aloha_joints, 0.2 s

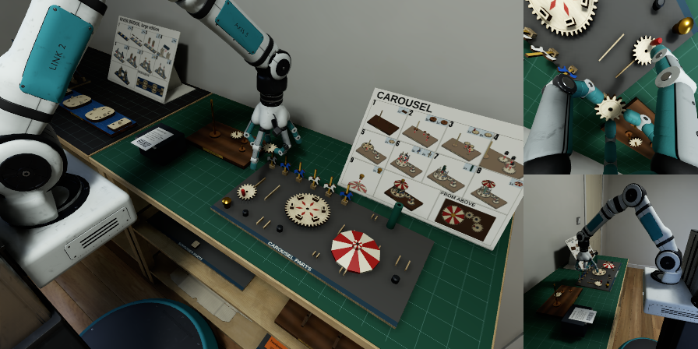R joints 16 31 101 0 48 -96, 578 -147 114, -1 0 -100, 17 99 0, 40, tips 0 -29 133, 90 -30 145, 17 22 133, -16 22 133, -94 -30 144. Torso joints 684. Base. Camera -31 -570 644, 61 45 -65, 60 -80 1
[0.276, 0.546, 1.771, -0.006, 0.834, -1.671, 0.26, 0.000, -0.029, 0.133, 0.090, -0.030, 0.145, 0.017, 0.022, 0.133, -0.016, 0.022, 0.133, -0.094, -0.030, 0.144, 0.684, 0.000, 0.000, 0.000]

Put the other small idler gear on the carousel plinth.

[0.228, 0.540, 1.748, 0.008, 0.859, -1.331, 0.16, 0.000, -0.022, 0.129, 0.089, -0.029, 0.145, 0.012, 0.016, 0.130, -0.012, 0.016, 0.130, -0.094, -0.030, 0.143, 0.684, 0.000, 0.000, 0.000]
